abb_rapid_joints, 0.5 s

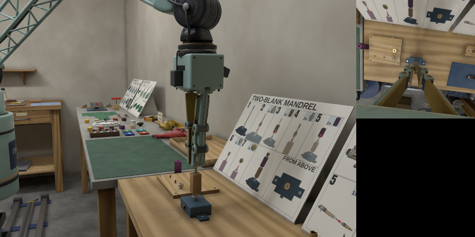R joints 51 57 60 0 63 -51, 668 -781 143, 0 0 -100, 1 -100 0, 13. Torso joints 176. Camera 394 -1458 346, 32 94 -15, 95 -32 0
MoveAbsJ [50.8,57.3,60.1,0.0,62.6,-51.4], vmax, fine, tool0;
g_MoveTo 12.8;
Set_torso [176.3];

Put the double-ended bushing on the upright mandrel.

MoveAbsJ [50.8,57.5,60.3,0.1,62.3,-51.5], vmax, fine, tool0;
g_MoveTo 3.5;
